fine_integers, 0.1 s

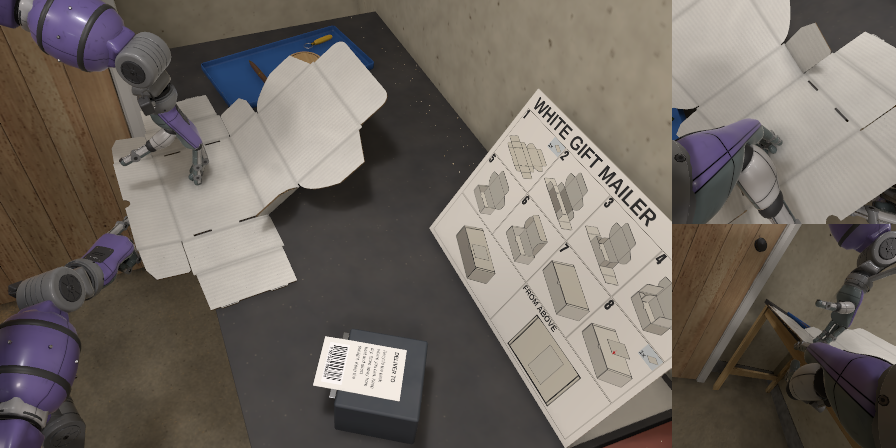R 305 121 763, 26 21 -94, 72 61 33, 0, tips 25 84 87, 27 142 98, 5 40 64, -10 38 59. L 445 205 866, -53 8 -85, -82 20 53, 96, tips 13 30 114, 21 -109 123, 4 -103 125, -12 -107 121. Base. Camera 242 -648 1615, 38 56 -74, 82 -57 0
30525,12108,76275,12393,26847,4546,0,2455,8390,8735,2655,14238,9821,533,4037,6421,-1009,3755,5861,44465,20452,86581,16892,-21120,-5743,9600,1327,3048,11391,2064,-10922,12281,389,-10311,12495,-1230,-10727,12136,0,0,0

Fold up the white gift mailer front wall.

31120,12073,79086,12396,26939,4512,0,2448,8395,8739,2650,14407,9647,535,3996,6432,-1002,3705,5929,43744,20648,84968,16362,-20724,-6206,9600,1304,3077,11364,2084,-11220,12170,482,-12330,12161,-1154,-11671,11830,-16,18,0
